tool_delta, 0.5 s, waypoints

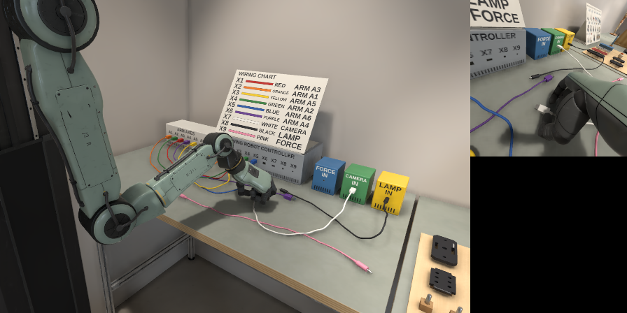R 88 482 880, 0 93 37, 99 5 -14, 14, tips 22 33 128, 23 80 130, 7 52 89, -14 48 79. Base. Camera 493, 2 36 93, 100 -4 0

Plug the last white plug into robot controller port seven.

R498500517500500501501t500499500i500500500m500500501r500500500 B500500500
